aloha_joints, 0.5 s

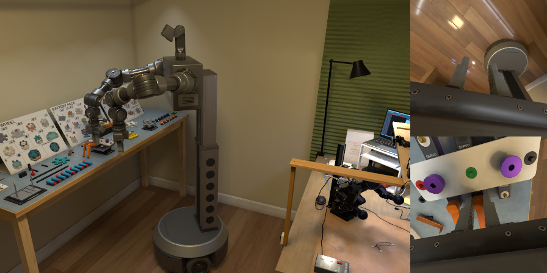R joints 84 3 -117 60 -63 7 100, 596 -99 80, 1 0 -100, -76 64 -1, 17. L joints 106 52 -123 116 -67 0 -39, 446 372 200, 0 0 -100, -17 -99 0, 34. Torso joints 886. Base. Camera 445 2007 900, -25 -90 -36, -96 26 0
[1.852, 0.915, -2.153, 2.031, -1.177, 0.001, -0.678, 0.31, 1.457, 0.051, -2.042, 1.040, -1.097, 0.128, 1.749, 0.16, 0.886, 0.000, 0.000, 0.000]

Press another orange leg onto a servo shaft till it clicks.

[1.854, 0.913, -2.152, 2.030, -1.178, 0.003, -0.678, 0.31, 1.458, 0.056, -2.038, 1.050, -1.102, 0.127, 1.751, 0.00, 0.885, 0.000, 0.000, -0.001]
